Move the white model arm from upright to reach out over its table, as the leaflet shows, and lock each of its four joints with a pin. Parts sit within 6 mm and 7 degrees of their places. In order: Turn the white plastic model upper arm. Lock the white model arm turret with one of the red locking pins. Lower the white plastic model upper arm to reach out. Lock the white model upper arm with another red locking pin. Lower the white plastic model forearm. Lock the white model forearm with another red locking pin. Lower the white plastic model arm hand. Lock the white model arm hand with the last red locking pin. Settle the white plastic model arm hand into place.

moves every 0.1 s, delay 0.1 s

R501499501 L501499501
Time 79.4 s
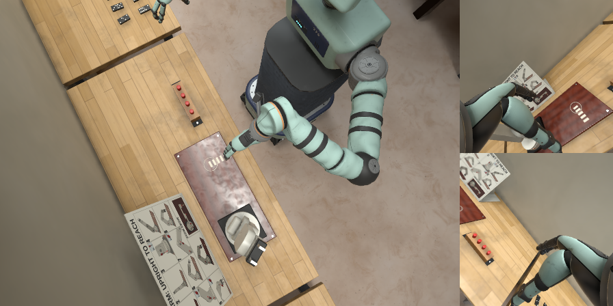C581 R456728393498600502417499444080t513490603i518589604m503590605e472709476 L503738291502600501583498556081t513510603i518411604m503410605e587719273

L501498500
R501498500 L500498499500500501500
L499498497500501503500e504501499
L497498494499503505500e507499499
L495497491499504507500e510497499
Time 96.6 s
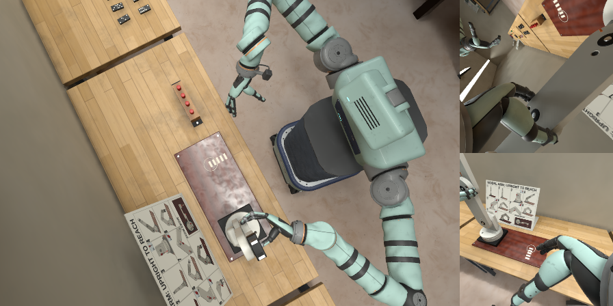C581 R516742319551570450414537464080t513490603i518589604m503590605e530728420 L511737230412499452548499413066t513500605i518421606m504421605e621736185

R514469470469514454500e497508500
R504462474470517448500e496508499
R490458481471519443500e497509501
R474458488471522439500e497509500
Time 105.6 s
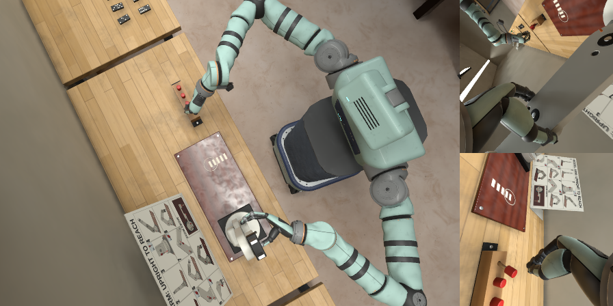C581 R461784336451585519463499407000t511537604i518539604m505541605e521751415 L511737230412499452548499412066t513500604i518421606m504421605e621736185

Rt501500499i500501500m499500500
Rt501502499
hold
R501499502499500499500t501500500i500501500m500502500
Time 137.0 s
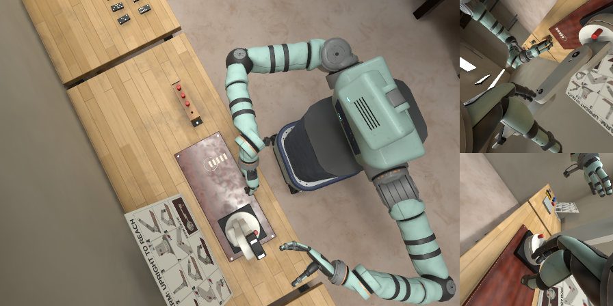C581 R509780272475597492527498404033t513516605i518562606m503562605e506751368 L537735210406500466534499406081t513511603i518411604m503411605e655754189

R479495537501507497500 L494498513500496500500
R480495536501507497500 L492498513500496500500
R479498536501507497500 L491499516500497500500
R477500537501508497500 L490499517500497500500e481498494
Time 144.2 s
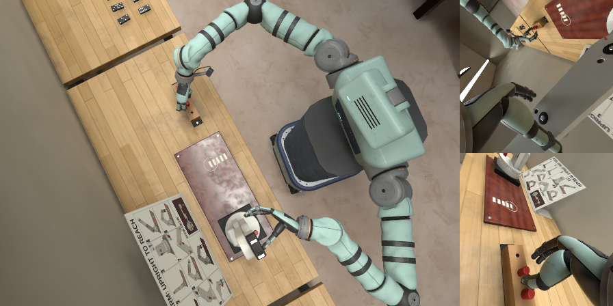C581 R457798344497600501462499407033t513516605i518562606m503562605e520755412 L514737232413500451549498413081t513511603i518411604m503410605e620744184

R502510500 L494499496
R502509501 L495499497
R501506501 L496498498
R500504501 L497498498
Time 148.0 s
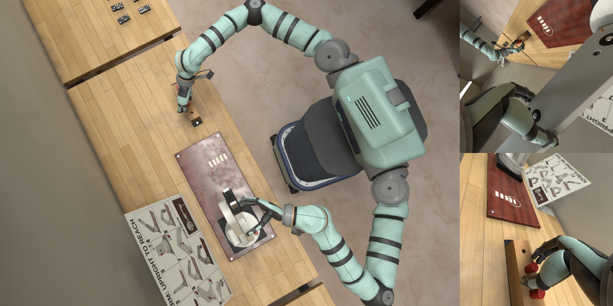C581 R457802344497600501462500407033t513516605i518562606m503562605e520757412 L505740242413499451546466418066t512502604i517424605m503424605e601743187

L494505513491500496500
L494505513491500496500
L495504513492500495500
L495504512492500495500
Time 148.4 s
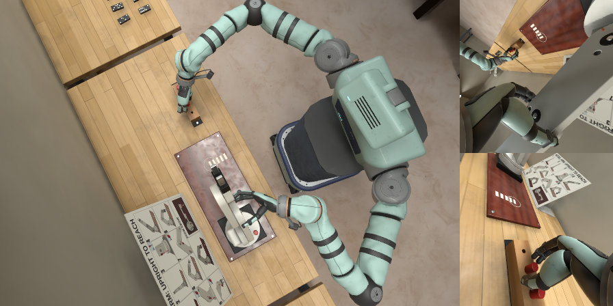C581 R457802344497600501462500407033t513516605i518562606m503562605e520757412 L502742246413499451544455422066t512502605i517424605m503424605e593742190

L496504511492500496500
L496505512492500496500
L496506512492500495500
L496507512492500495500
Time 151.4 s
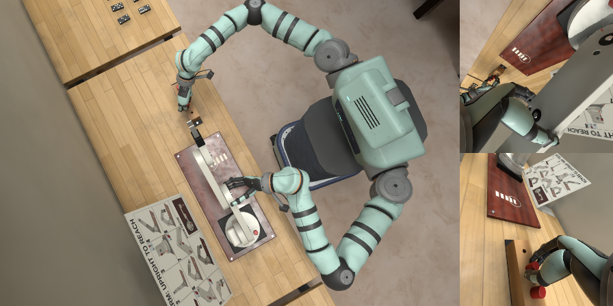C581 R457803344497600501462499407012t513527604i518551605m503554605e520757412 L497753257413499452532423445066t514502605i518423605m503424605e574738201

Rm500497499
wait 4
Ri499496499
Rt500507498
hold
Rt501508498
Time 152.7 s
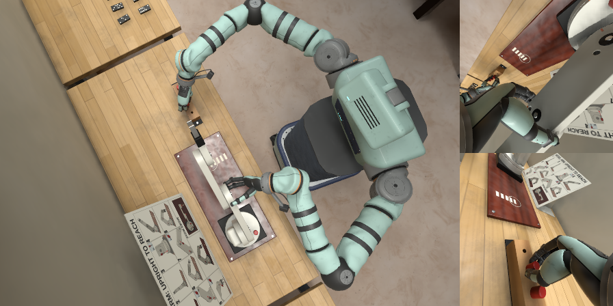C581 R457803344497600501462499407010t513528604i518550605m503551604e520757412 L497753257413499452532423445066t513502605i518423605m503424605e574738201

R500497500t501509498m500499500
R500495500
R500494500i500494498
R500492500t500510497m500498500
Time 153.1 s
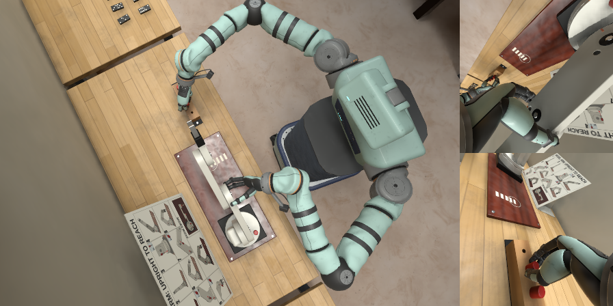C581 R457802344497600501462500407010t513528604i518550605m503551604e520757412 L497753257413499452532423445066t513502605i518423605m504424605e574738201

R500491500
R500490500i499494498
R501489501
R502488500
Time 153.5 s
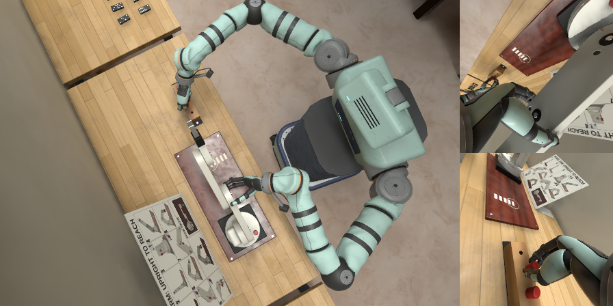C581 R457798344497600501462499407009t512528604i518550605m503550605e520755412 L497753257413499452532423445066t513502605i518423605m504423605e574738201

R502489500
R501490500t502508497
R501490500
R500490500
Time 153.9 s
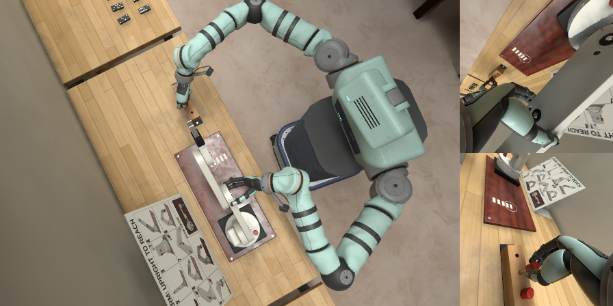C581 R457795344497600501462499407009t512529604i518550605m503550605e520754412 L497753257413499452532423445066t513502605i518423605m504423605e574738201

R500489500
R501490500
R501491501
R501491500
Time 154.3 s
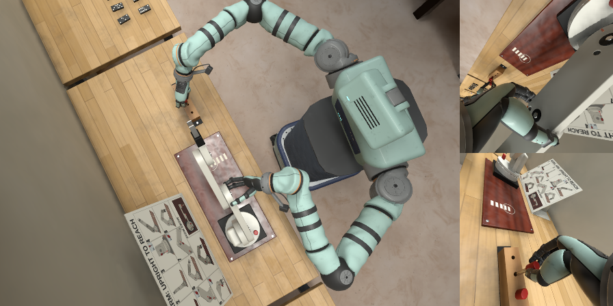C581 R457791344497600501462500407009t513529604i518550605m503550605e519752412 L497753257413499452532423445066t513502605i518423605m504423605e574738201

R501494500
hold
hold
R504498499500499502500 L501499502
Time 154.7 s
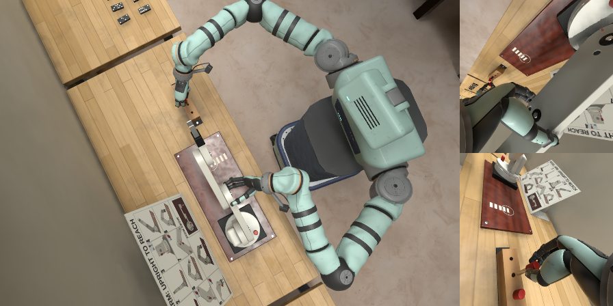C581 R457789344497600501462499407009t513529604i518550605m503550605e519752412 L497753257413499452532423445066t513502605i518423605m504423605e574738201

R506497497499498504500
R507497496499498505500 L501499501498500499500
R508497495500498506500 L501499501
R509497494500497507500 L500500502498500499500
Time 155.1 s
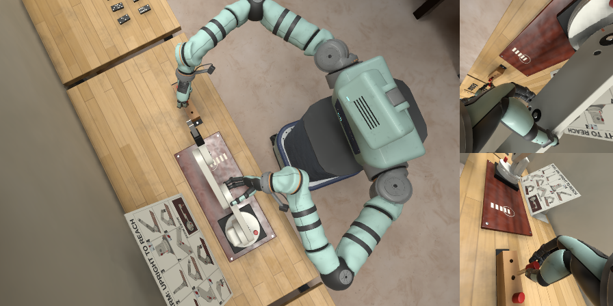C581 R458789342491600500465497407009t513529604i518550605m503550605e521752414 L497753257412499452531422446066t513502605i518423605m504423605e574738201

R510496493499497507500
R511496492499497507500
R512496491499496508500
R511496490499496509500
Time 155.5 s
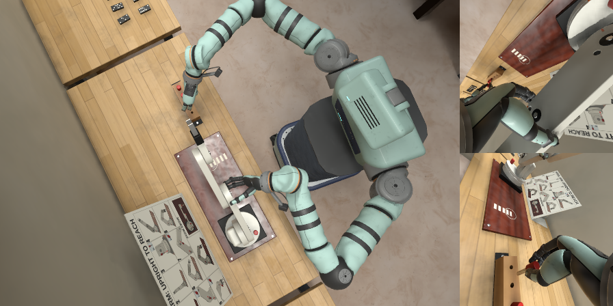C581 R462788339479598499470492405009t513529604i518550605m503550605e523751417 L496754257412499452531422446066t513502605i518423605m504423605e574738202

R511496490499496509500
R512495490499496509500
R513495489499495510500
R514496489499495511500
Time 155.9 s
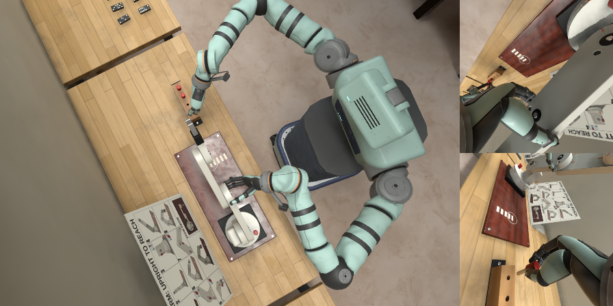C581 R466786334465594496477487403009t513529604i518550605m503550605e525752419 L496754257412499452531422446066t513502605i518423605m504423605e574738202

R514496489499496511500e501499501
R515496488499495511500
R516498486499495511500t502508498i499493498m501498499
R516497486499495511500 L501498501499500500500
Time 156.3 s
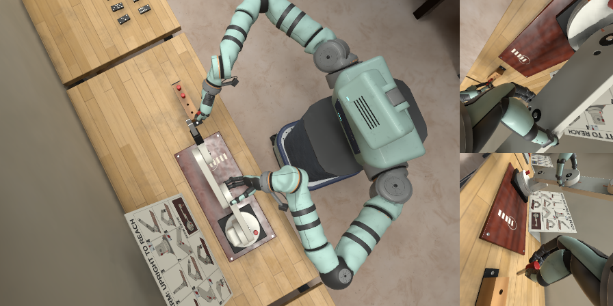C581 R471785328450586492487483402009t513529604i518550605m503550605e526752420 L496754257412499452531421446066t513502605i518423605m504423605e574739202

R516497486500495512500
R516498485499495512500
R516499484499494512500t501507498i500494498
R516499483499494513500t501506499i500495499m500499500
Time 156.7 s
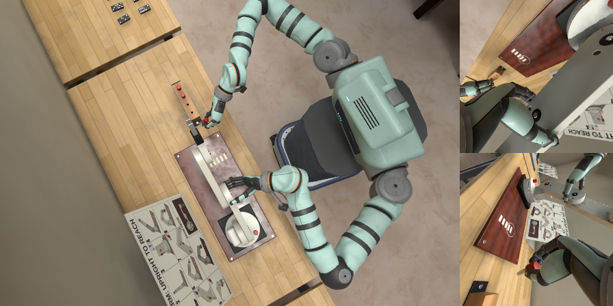C581 R477784321436575486498481402009t513528604i517550605m504550604e525756419 L496754257412499452531421446066t513502605i518423605m504423605e573739202

R516498483499495513500
R516499483499495513500m500499499
R516498482499494514500t501505499i499496498m500499499
R516499482499494514500t501503499i500497498
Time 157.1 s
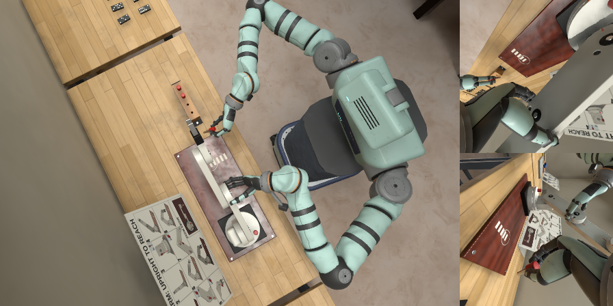C581 R483783313423561480511480402010t513528604i518550606m504550604e523764416 L496754257412499452531421446066t513502605i518423605m504423605e573739202

R515499483499494514500t500502499i500498499m500501500
R516500483499493514500t500503499
R517500482499493515500t500506499i499496499m500499500
R518499482499494514500t501507498
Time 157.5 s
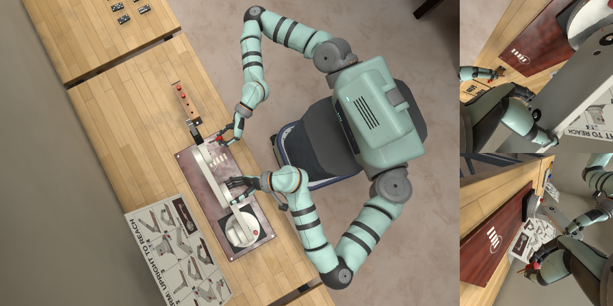C581 R489782304414543471524483404011t513527604i518551605m504551604e522774410 L496754257412499452531421446066t513502605i518423605m504423605e573739202

R518498482499495514500i500495498
R517499481499495513500t501507498i500494498m500497499
R518501480499494512500
R518500479499495511500
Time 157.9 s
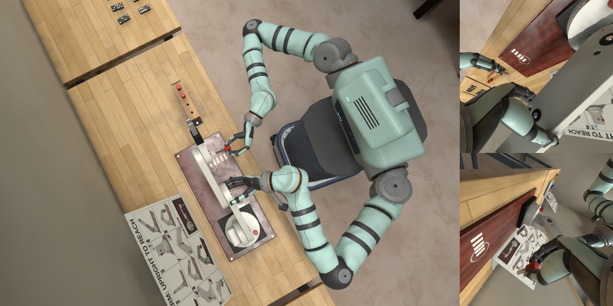C581 R496781295410524463535488407009t513528604i518550605m503550604e522784403 L496754257412499452531421446066t513502605i518423605m504423605e573739202

R518500478499496510500
R517499477499496509500
R516499477499496508500
R517499477500497506500
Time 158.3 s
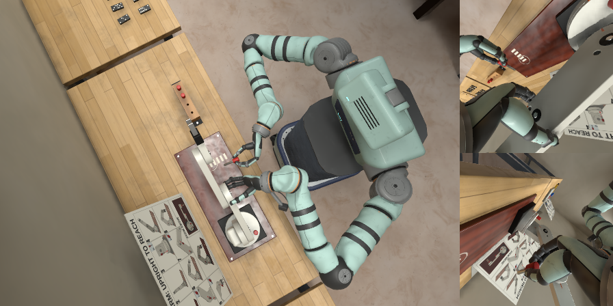C581 R504781284410510457542493410009t513528604i518550605m503550604e521791392 L496754257412499452531421446066t513502605i518423605m504423605e573739202

R518498475500497505500
R518497472499498505500e497507468
R517496471499498505500e498505466
R516494471500498504500
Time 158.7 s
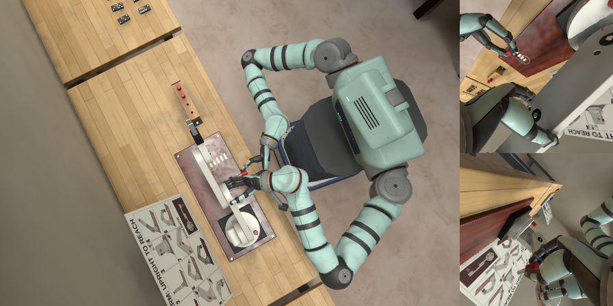C581 R511780272411502454546496411009t513528604i518550605m503550604e520795378 L496754257412499452531421446066t513502605i518423605m504423605e573739202

R515493472500498503500
R516493472500498503500
R516492473
R514493475500499501500
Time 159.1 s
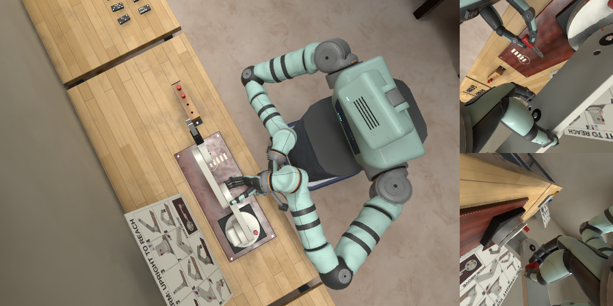C581 R518778258412497452548498412009t513528604i518550605m503550604e522797362 L496754257412499452531421446066t513502605i518423605m504423605e573739202

R511494477
R510493480
R509492482
R507492482
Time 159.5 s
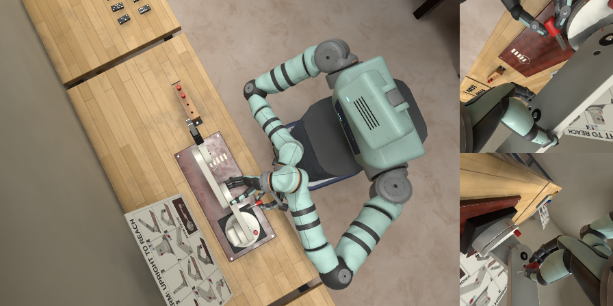C581 R522776248413497452548499413009t513528604i518550605m503550604e524796351 L496754257412499452531421446066t513502605i518423605m504423605e573739202

R505492483e501492482
R504493485e500491485
R503493488
R502495494
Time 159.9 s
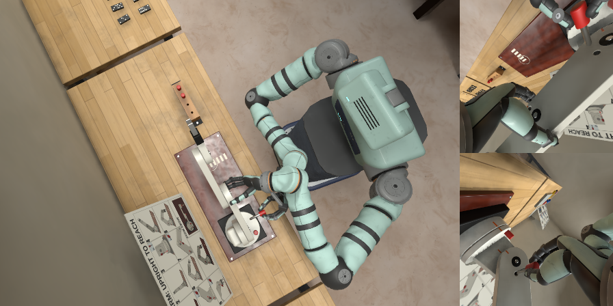C581 R524773240413497452548499413009t513528604i518550605m503550604e524793344 L496754257412499452531421446066t513502605i518423605m504423605e573738202

Lt499465497i500523498m499512499
hold
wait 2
R501498502
R501498503 L500498502
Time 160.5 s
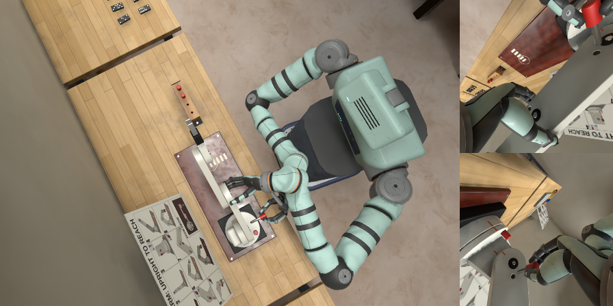C581 R524772239413497451549499413009t513528604i518550605m503550604e524793343 L496754257412499452531421446066t513502605i518423605m503423605e573738202

L500498503
hold
hold
R499499502499500501500
R498500502
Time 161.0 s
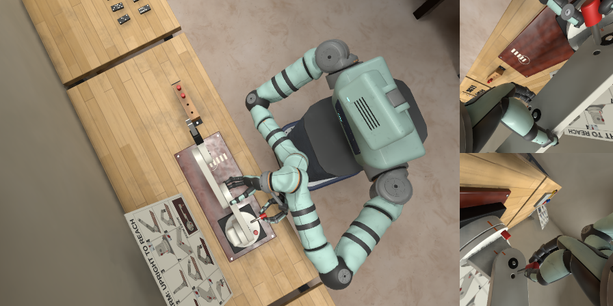C581 R524772239413497451549499413009t513528604i518550605m503550604e524793344 L496754257412499452531421447066t513502605i518423605m503423605e573738202

R497500501499499501500
R497499501499499502500
R496499502499499502500
R496499502499499502500
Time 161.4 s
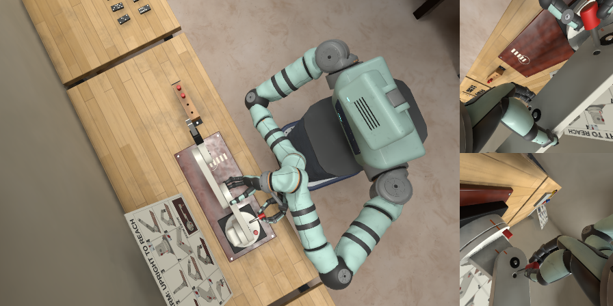C581 R522773239413494451550499413009t513528604i518550605m503550604e523793345 L496754257412499452531421447066t513502605i518423605m503423605e573738202

R497499501
R498499501499499501500
R499498502
hold
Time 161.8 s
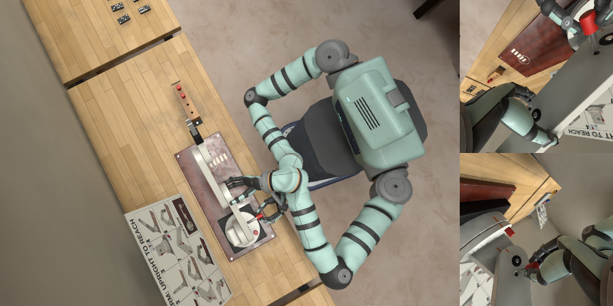C581 R521773239414492449551499414009t513528604i518550605m503550604e523792347 L496754257412499452531421447066t513502605i518423605m503423605e573738202

hold
hold
R500498501
R499498501
R498498500 Lt498466497i500524498m501513499
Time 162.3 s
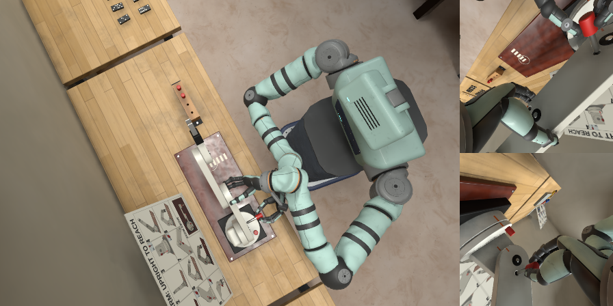C581 R521773239414492449551499414009t513528604i518550605m503550604e523792346 L496754257412499452531421447066t513502605i518423605m503423605e573738202

R498498500
R498498500t500507498i500496499
R498498500
R497498500
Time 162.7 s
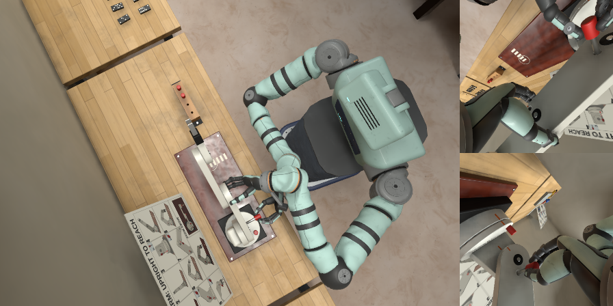C581 R519773238414492449551499414009t513528604i518550605m503550604e522792346 L496754257412499452531421446066t513502605i518423605m504423606e573738202

R497498500
R497498500
R497498500m500498499
R497498500t500506498
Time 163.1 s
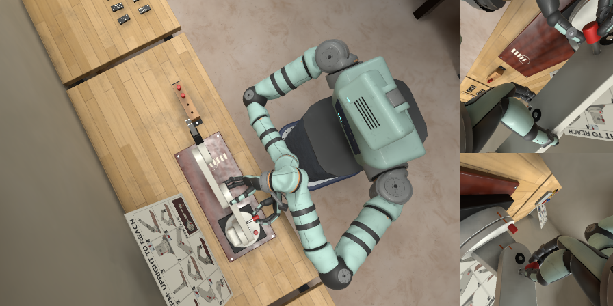C581 R518773237414492449551499414009t513528604i518550605m503550604e522791346 L496754257412499452531421446066t513502605i518423605m504423606e573738202

R497497500
R498497500
R498498500
R498499499t500508498i499495499
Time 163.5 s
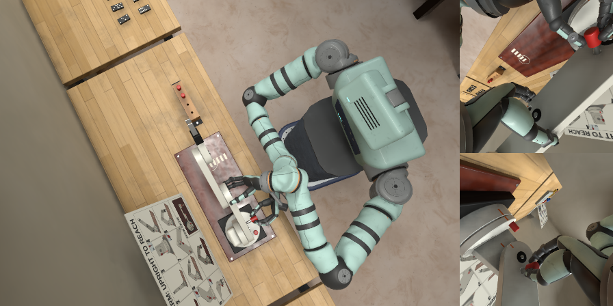C581 R516773237414492449551499414009t513528604i518550605m503550604e522790346 L496754257412499452531421446066t513502605i518423605m504423606e573738202

R498498499
R498498500i499495498
R497498500t500507498
R497498500t500506498i500496498
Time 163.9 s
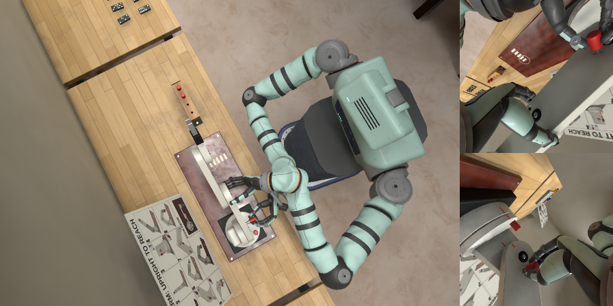C581 R515773236414492449551499414009t513528604i518550605m503550604e521790346 L496754257412499452531421446066t513502605i519423605m504423606e573738202

R498499500t500505498i500497499
Rt500507498i500496499
Rt500509497i499495498m500497499
Rt500510497i499494498
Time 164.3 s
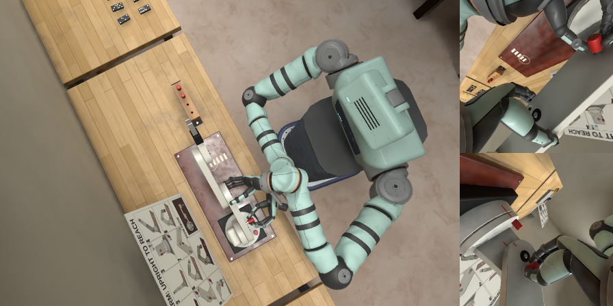C581 R514773235414492449551499414009t513528604i518549605m503550604e521789346 L496754257412499452531421446066t513502605i519423605m504423606e573738202

Rt501510497
hold
R500498501
R499497500
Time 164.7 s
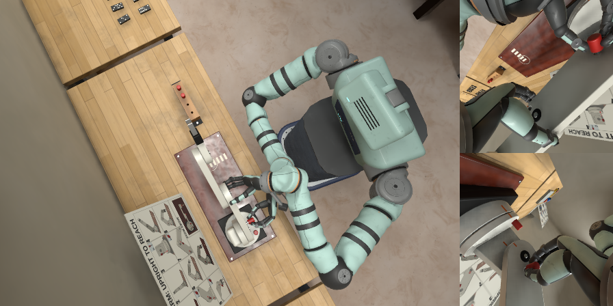C581 R514773235414492449551499414009t513528604i518550605m503550604e521789346 L496754257412499452531421446066t513502605i519423605m504423606e573738202

R498497501
R497498501
R497498500
R498498501
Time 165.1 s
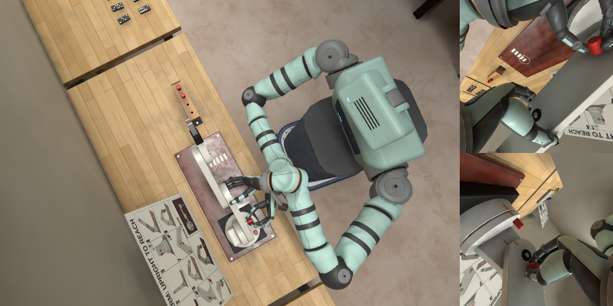C581 R513773235414492449551499414009t513528604i518550605m503550604e521789345 L496754257412499452531421446066t513502605i519423605m504423606e573738202

R498498500
hold
R499498500
hold
hold
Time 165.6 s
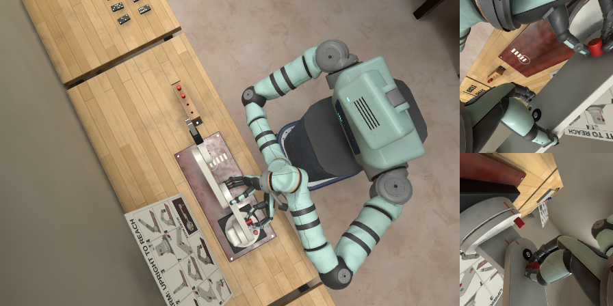C581 R512773234414492449551499414009t513528604i518550605m503550604e521789345 L496754257412499452531421446067t514502604i519423605m504423606e573739202

Rt500507498i500496499m500498499 Lt499474500i499518500m500509500
R500498501t500502500i500499500m500499500 Lt499491501i500506500m500503500
Rt500499500i500501500m500501500 Lt500501500i500499500m500499500
R500498501t500499500i500501500m500502500 Lt500501500i500499500m500499500
R501498501t500498500i500502500m500502500 Lt499501500i500498500m500498500
Rt500498500i500503500m500503500 Lt499501500i500498500m500498500
Rt500494500i500506500m500506500 Lt499504500i500494500m500493500
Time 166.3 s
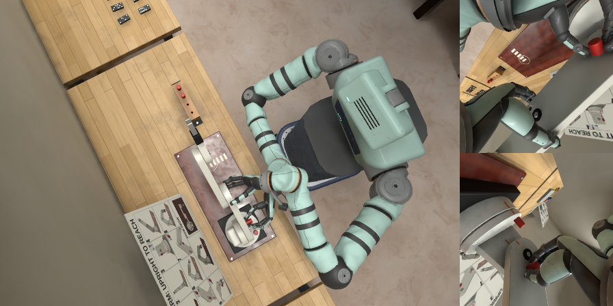C581 R512773234414492449551499414014t513526604i518552605m503552604e521789345 L496754257412498452531421447072t514505604i519420605m504421606e573738202

Rt500491500i500509500m500509501 Lt499506499i500491499m500490500
R504498502i500508500 Li499493499
R506498503m501505501
R508499504 L503498502m500498499
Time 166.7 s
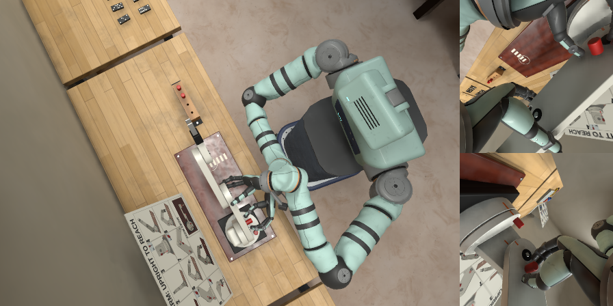C581 R513773235414492449551499414031t513517604i518561605m503561605e521789345 L496754257412499452531421447081t513511603i518411604m504411606e573738202

R509500505 L506498504
R510499507 L508498506
R510498508 L508498507
R510498509 L507498506
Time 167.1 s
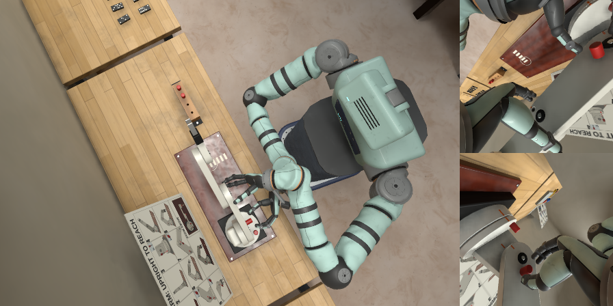C581 R517773237414492449551499414032t513517604i518562605m504562605e522791346 L499754259412498452531421447081t513511603i518411604m504410605e573737203

R510498509e499502504 L507497505t500499500
R508499509 L505496506
R507500509 L503494507
R505500508 L502494507
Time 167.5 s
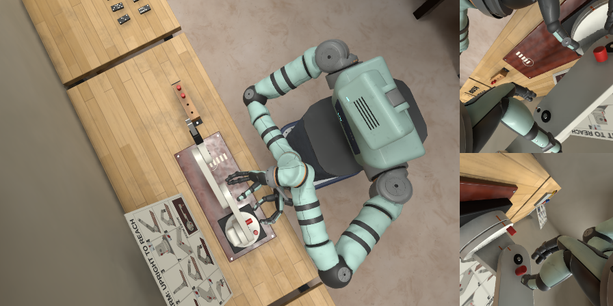C581 R521774241414492449551499414032t513517604i518562605m504562605e522793348 L501752261412499452531421447081t513510603i518411604m504410605e572736204

R503500507 L502495506
R502500505
hold
hold
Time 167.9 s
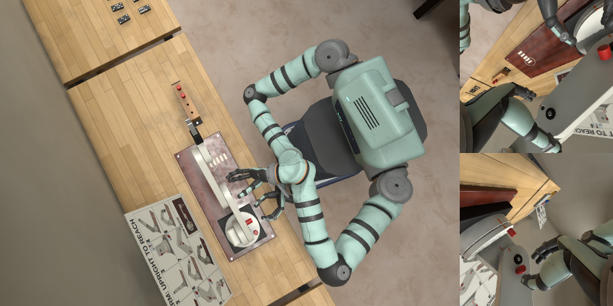C581 R522774243414492449551499414032t513517604i518562605m504562605e523794349 L501752263412499452531421447081t513510603i518411604m504410605e571735205

L501498501
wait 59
R498499508 L500497503
R496500515 L498496505
R495500519501501499500 L498494507
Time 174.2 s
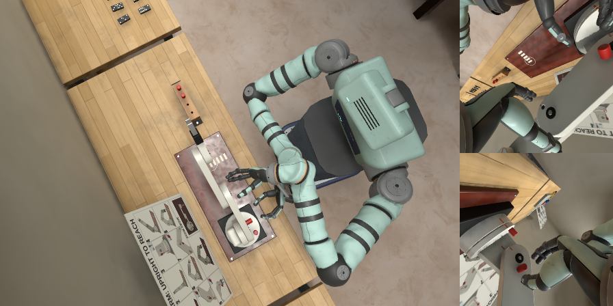C581 R521774246414492449551499414032t513517604i518562605m504562605e522794353 L500751263412499452531421447081t513510603i518411604m504410605e570735206

R494501521 L498492508
R493502523500501499500 L498491508501500501500
R492503524500501498500 L497491509
R491504525500501497500 L497490509
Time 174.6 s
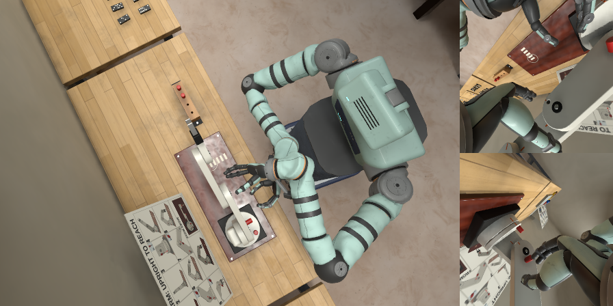C581 R517776256413495450550498413032t513517604i518562605m504562605e521795362 L499748267412498452531422446081t513510603i518411604m504410605e568733208

R490503528500502497500e496497529 L496489509
R490503531501502497500e497496532 L495489509
R489504532501502497500e500497535 L495490509
R487505531501502496500e501496535 L495492510
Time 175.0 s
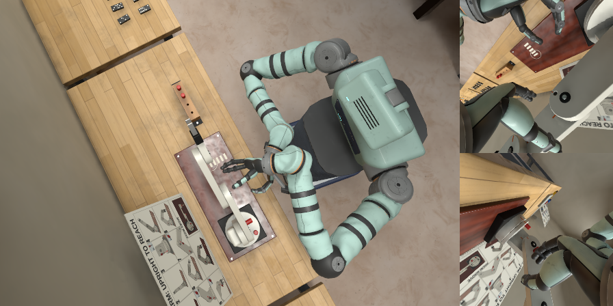C581 R512779269412500452548497412032t513517604i518562605m504562605e520794377 L496744271412499452531422446081t513510603i518411604m504410605e565730212

R486503529500503495500e501493533 L494492509
R485502528500503495500e501491531 L493491508
R484501526501503495500 L492490507
R484501525501503493500 L491490506
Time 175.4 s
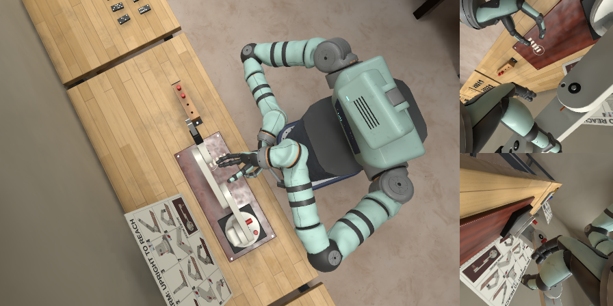C581 R505781282411507456544494410032t513517604i518562605m504562605e520791391 L493741274413499452531422446081t513510603i518411604m504410605e563729216

R483499524501504492500 L490491504
R483498523501504491500 L491494501
R483498523501505490500 L492496498
R484497523501506489500 L491497496
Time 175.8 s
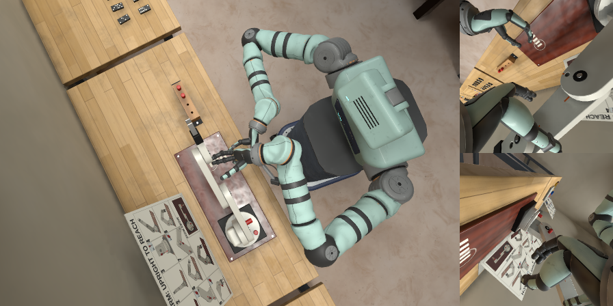C581 R497782293410521462537489408032t513517604i518562605m504562605e521784402 L488738275412498452531422446081t513510603i518411604m504410605e561729219

R485497522501506487500 L491498495
R484496522501506486500 L493498495
R484496522501506486500 L494497495
R484498522501506486500 L495498496
